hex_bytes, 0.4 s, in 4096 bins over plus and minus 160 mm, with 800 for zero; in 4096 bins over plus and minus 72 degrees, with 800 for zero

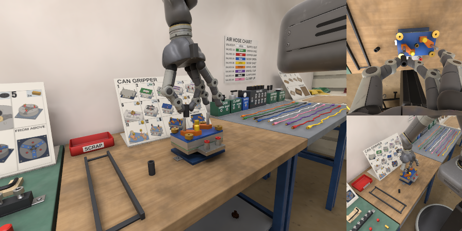R 34 70 449, 4 100 1, 89 -4 45, 11, tips 0 -19 175, 30 94 177, 0 15 177, -30 95 176. Base. Camera 241, -1 22 98, 100 6 0

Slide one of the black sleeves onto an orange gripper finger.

8BE80C8147F68057EAFFF800800800800800800800800800800800800800800800
